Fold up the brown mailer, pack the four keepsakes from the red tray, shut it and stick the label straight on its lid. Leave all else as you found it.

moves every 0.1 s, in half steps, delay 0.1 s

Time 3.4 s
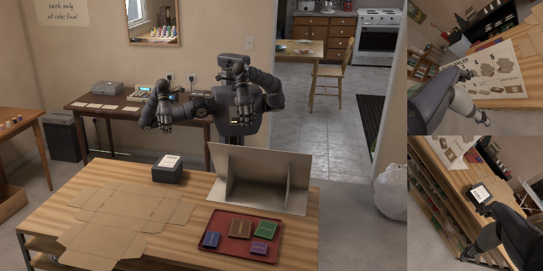C526 R449702692500600500512500401096t515488623i521606624m504606625r487607622l472604602e411718745 L537664623500600500488500599096t515512623i521394624m504394625r487393622l472396602e585652699

hold
R500496500 L500496500
R500484500e500484500 L500484500e500484500
R500468500e500468500 L500468500e503466499
R502454501e500456500 L502454501e500456500
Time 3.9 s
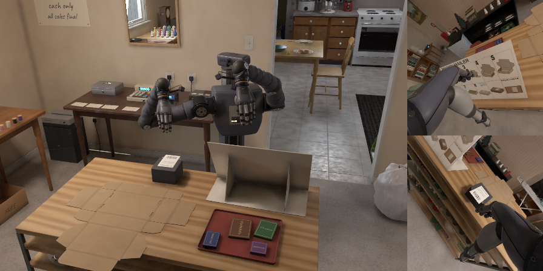C526 R449699692500600500512500401096t515488623i521606624m504606625r487607622l472604602e411717745 L537662622500600500488500599096t515512623i521394624m504394625r487393622l472396602e584651699

R502446501e498448496 L502446501e488456504
R500448500e498448496 L500448500e488456504
R500454500e498454499 L500452500e495456504
R500460500e499458502 L500458500e502458501
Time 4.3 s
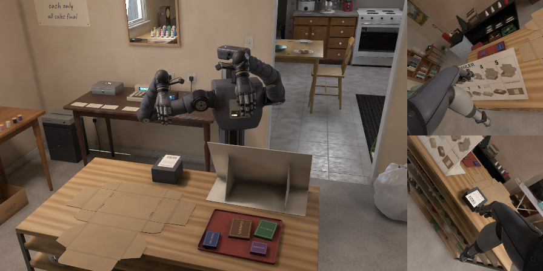C526 R449688692500600500512500401096t515488623i521606624m504606625r487607622l472604602e411706744 L537651623500600500488500599096t515512623i521394624m504394625r487393622l472396602e583641699

R502458501e500460500 L500460500e503458499
R502458501e500458500 L502460501e503458499
R500460500e500460500 L500460500e503460499
R500466500e501464503 L500464500e507460497
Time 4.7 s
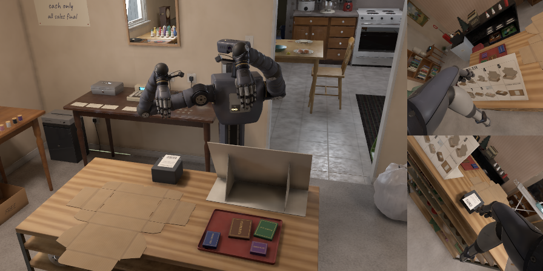C526 R449680692500600500512500401096t515488623i521606624m504606625r487607622l472604602e411697745 L537642623500600500488500599096t515512623i521394624m504394625r487393622l472396602e583632700

R500474500e502474504 L500474500e514464493
hold
hold
hold
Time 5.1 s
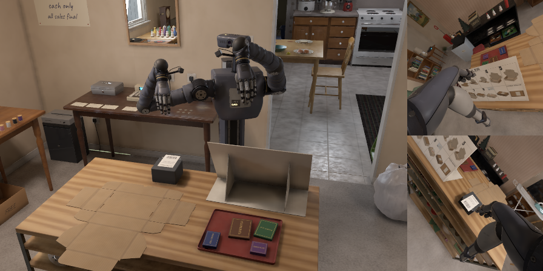C526 R449675692500600500511500401096t515488623i521606624m504606625r487607622l472604602e411692745 L537638623500600500488500599096t515512623i521394624m504394625r487393622l472396602e585625699

hold
hold
hold
R502498501 L502498501 B500500497
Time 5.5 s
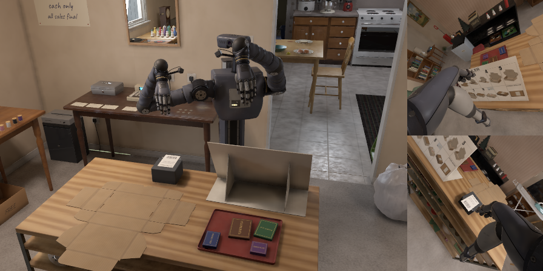C526 R449675692500600500512500401096t515488623i521606624m504606625r487607622l472604602e411692745 L537638623500600500488500599096t515512623i521394624m504394625r487393622l472396602e585626699

B500500491
B500500484
B500500477
L497498501 B500500471
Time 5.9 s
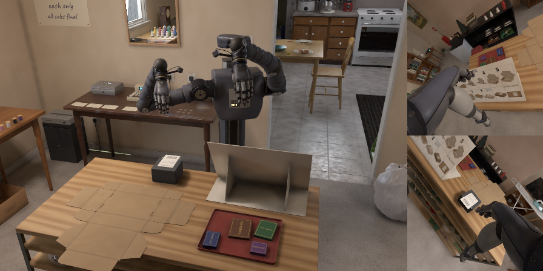C526 R446675695500600500508500400096t515488623i521606624m504606625r487607622l472604602e410692748 L533637623500600500492500600096t515512623i521394624m504394625r487393622l472396602e583626698

R499500502 B500500464
L499500502 B500500459
L499500502 B500500453
R499498502 B500500448
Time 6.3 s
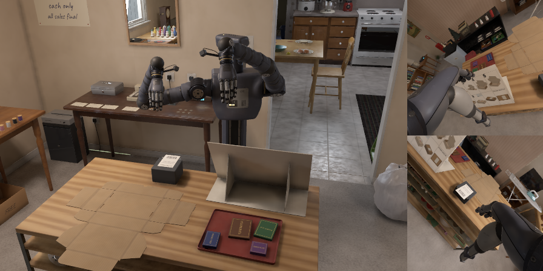C526 R438675706500600500497500400096t515488623i521606624m504606625r487607622l472604602e408692762 L515637625500600500503500600096t515512623i521394624m504394625r487393622l472396602e575626694

B500500442
L499500502 B500500438
B500500433
B500500429
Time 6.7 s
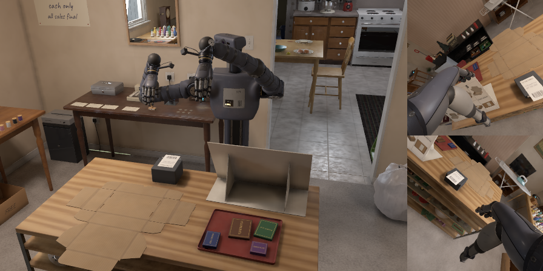C526 R427675726500600500480500402096t515488623i521606624m504606625r487607622l472604602e408692785 L490637633500600500520500598096t515512623i521394624m504394625r487393622l472396602e561626691

B500500426
R501500503 L499498502 B500500423
B500500420
B500500417
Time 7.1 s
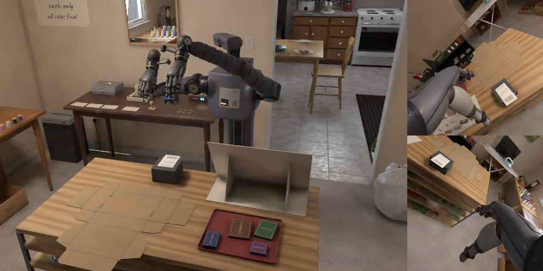C526 R420675754500600500459500409096t515488623i521606624m504606625r487607622l472604602e414692815 L459637649500600500541500591096t515512623i521394624m504394625r487393622l472396602e542626689

B500500415
B500500414
B500500414
B500500413
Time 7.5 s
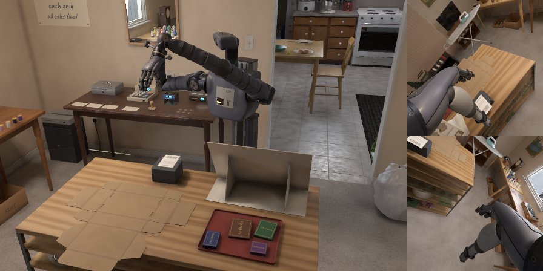C526 R418675786500600500437500422096t515488623i521606624m504606625r487607622l472604602e428692846 L430637674500600500563500578096t515512623i521394624m504394625r487393622l472396602e520626693

B500500413
B500500414
B500500416
B500500417
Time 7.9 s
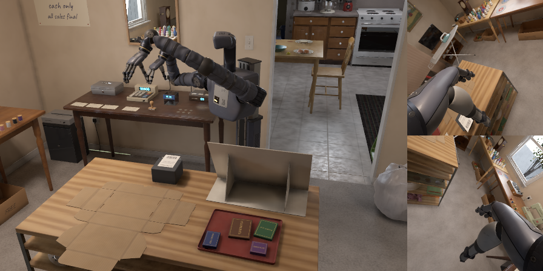C526 R425675818500600500419500441096t515488623i521606624m504606625r487607622l472604602e450692874 L408637707500600500581500559096t515512623i521394624m504394625r487393622l472396602e500626702

B500500420
B500500422
B500500426
L501500498 B500500429
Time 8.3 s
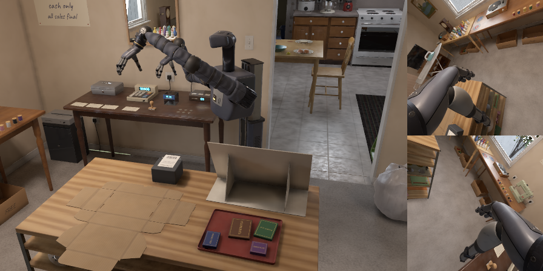C526 R439675845500600500408500461096t515488623i521606624m504606625r487607622l472604602e476692894 L396637741500600500592500539096t515512623i521394624m504394625r487393622l472396602e484626715

B500500434
B500500438
B500500443
R499498497 B500500448
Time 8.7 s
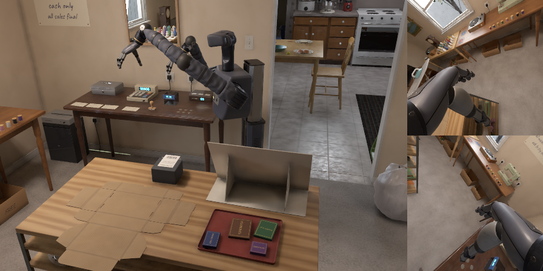C526 R454675864500600500402500480096t515488623i521606624m504606625r487607622l472604602e501692905 L392637770500600500598500520096t515512623i521394624m504394625r487393622l472396602e473626728

B500500454
L501500496 B500500460
R499500497 B500500465
B500500471
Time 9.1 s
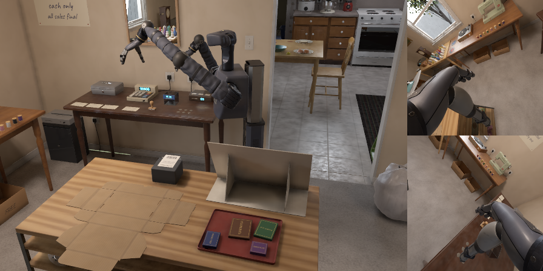C526 R467675875500600500400500493096t515488623i521606624m504606625r487607622l472604602e520692910 L393637790500600500600500507096t515512623i521394624m504394625r487393622l472396602e467626738

B500500478
B500500485
R498500499 L499500497 B500500491
B501500497
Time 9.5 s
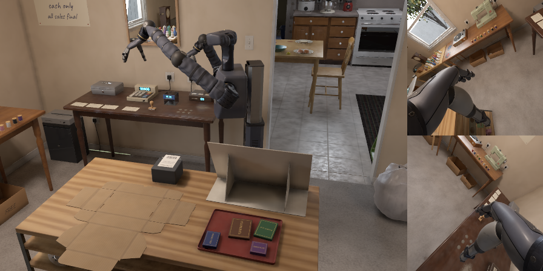C526 R473675880500600500400500499096t515488623i521606624m504606625r487607622l472604602e529692911 L394637800500600500600500501096t515512623i521394624m504394625r487393622l472396602e465626744

B507500500
B516500501
B526500501
R491502499 B535500501
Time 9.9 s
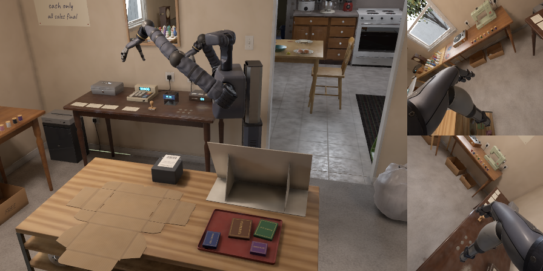C526 R469675880500600500400500500096t515488623i521606624m504606625r487607622l472604602e527692911 L391637800500600500600500501096t515512623i521394624m504394625r487393622l472396602e462626744

B543500501
B551500501
L498500499 B557500500
B562500500
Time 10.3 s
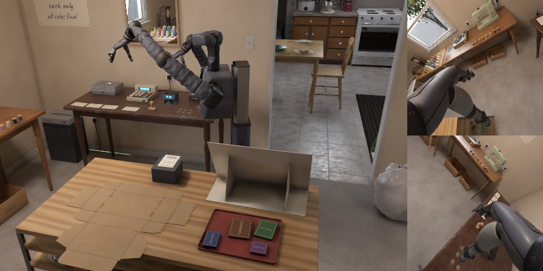C526 R449675879500600500400500499096t515488623i521606624m504606625r487607622l472604602e509692911 L371637799500600500600500501096t515512623i521394624m504394625r487393622l472396602e444626743

B566500500
B569500501
B571500501
B571500501
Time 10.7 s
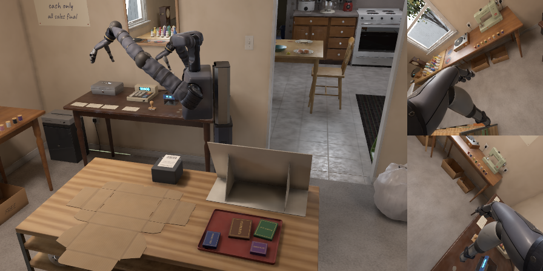C526 R420675879500600500400500499096t515488623i521606624m504606625r487607622l472604602e481692911 L342637799500600500600500501096t515512623i521394624m504394625r487393622l472396602e416626743

B569500500
B566500500
B562500501
B557500501
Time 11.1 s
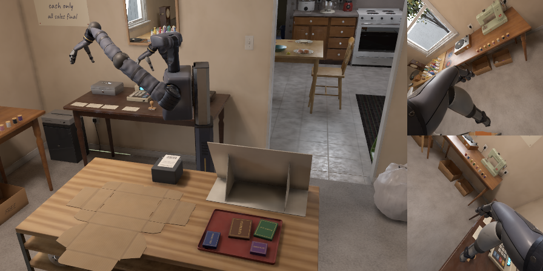C526 R390675879500600500400500499096t515488623i521606624m504606625r487607622l472604602e451692911 L312638798500600500600500501096t515512623i521394624m504394625r487393622l472396602e387626743

B550500500
B543500500
B535500500
B526500500
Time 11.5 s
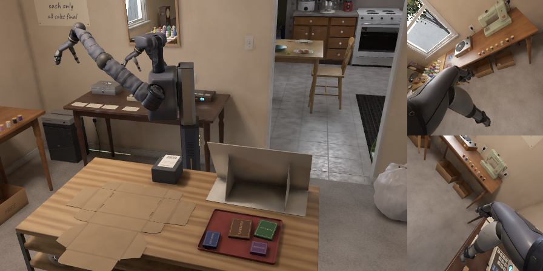C526 R370675879500600500400500499096t515488623i521606624m504606625r487607622l472604602e429692911 L291638798500600500600500501096t515512623i521394624m504394625r487393622l472396602e365626743

B516500500
hold
B502500504
B502500511
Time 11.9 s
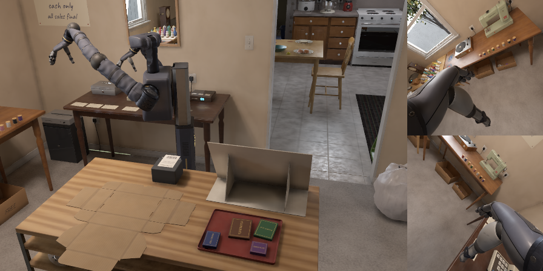C526 R364675878500600500400500499096t515488623i521606624m504606625r487607622l472604602e421692911 L286638798500600500600500501096t515512623i521394624m504394625r487393622l472396602e357626743

B505500519
B507500527
L492504494 B510500535
B512501543
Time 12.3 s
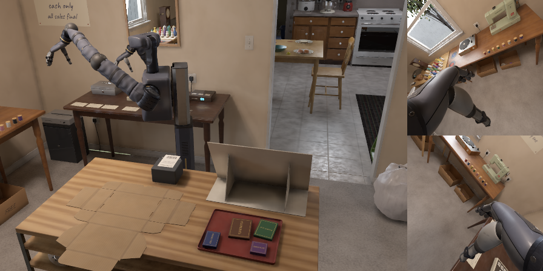C526 R355675874500600500400500493096t515488623i521606624m504606625r487607622l472604602e413692910 L283637789500600500600500507096t515512623i521394624m504394625r487393622l472396602e357626739

R499498497 L502498497 B513501549
B515501554
R499500497 L499500497 B517501560
B518501566
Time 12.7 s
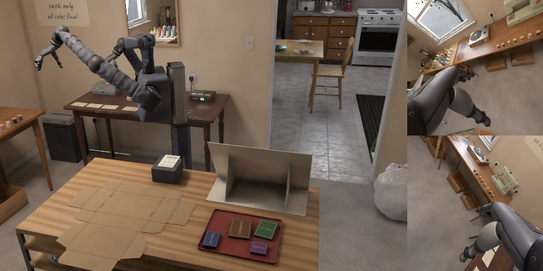C526 R335675860500600500403500478096t515488623i521606624m504606625r487607622l472604602e388692904 L277637764500600500597500522096t515512623i521394624m504394625r487393622l472396602e357625727

L498502496 B520501571
B521502575
R499498497 L502498497 B522502579
B522502580
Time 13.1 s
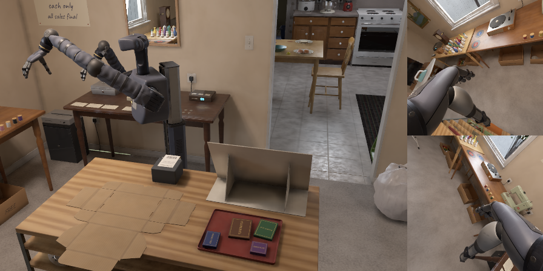C526 R310675834500600500410500457096t515488623i521606624m504606625r487607622l472604602e354692890 L274638728500600500590500543096t515512623i521394624m504394625r487393622l472396602e360626710

B523502581
B524502584
L501500498 B524502585
R502500497 B524502584
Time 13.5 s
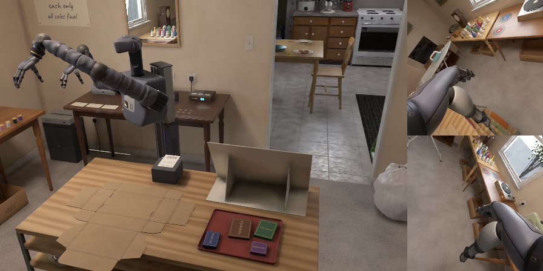C526 R289675800500600500423500436096t515488623i521606624m504606625r487607622l472604602e318692865 L280637688500600500577500564096t515512623i521394624m504394625r487393622l472396602e369625692

B523502583
B523502581
B522502579
R502498501 B521502576
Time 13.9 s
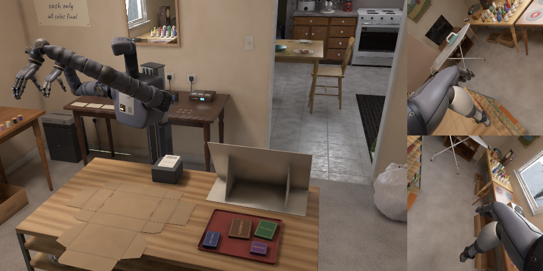C526 R278675761500600500441500419096t515488623i521606624m504606625r487607622l472604602e289692831 L296637651500600500559500581096t515512623i521394624m504394625r487393622l472396602e381626676

B520502572
B519502567
B517502561
B515502556
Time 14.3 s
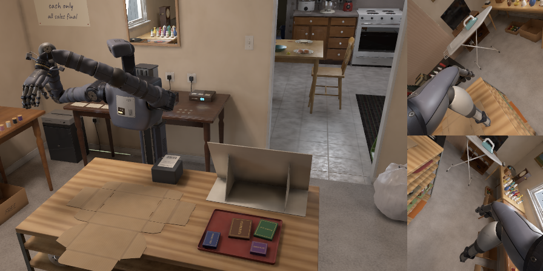C526 R276675727500600500460500409096t515488623i521606624m504606625r487607622l472604602e271691797 L317638622500600500541500591096t515512623i521394624m504394625r487393622l472396602e395626665

B514501550
R501500503 L499498504 B512501543
R501500503 B510501537
B508501530
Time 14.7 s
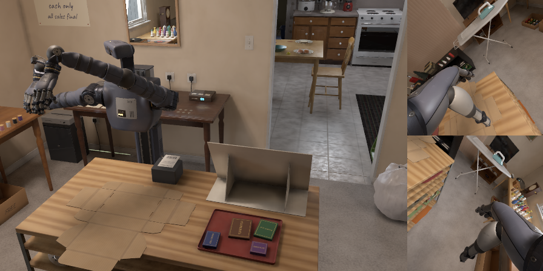C526 R278675704500600500473500404096t515488623i521606624m504606625r487607622l472604602e264692771 L334638607500600500527500596096t515512623i521394624m504394625r487393622l472396602e406625659

B506501522
B504501514
R499500504 L498500503 B502501507
hold
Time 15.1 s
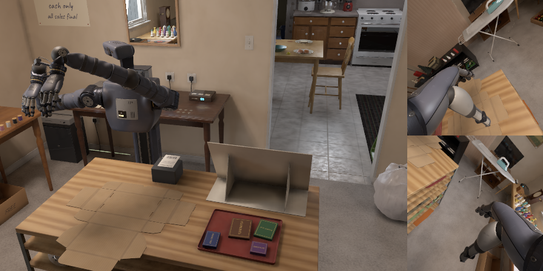C526 R281675695500600500478500402096t515488623i521606624m504606625r487607622l472604602e262692759 L341637601500600500522500598096t515512623i521394624m504394625r487393622l472396602e411625657

hold
hold
hold
hold
